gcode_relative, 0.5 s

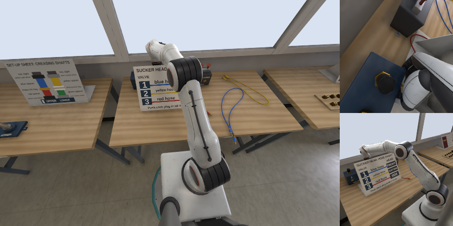R 713 195 884, 1 52 -85, -17 -84 -51, 0, tips 20 54 153, 26 80 157, 9 64 89, -14 61 80, -31 60 72. Base. Camera 12 150 1518, 56 -5 -83, -10 -100 0

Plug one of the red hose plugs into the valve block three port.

G91 G1 X-11.3 Y-1.7 Z-1.5 A0.2 B-1.3 C3.4 S0.0
M100 (base) 0.4 0.0 0.0
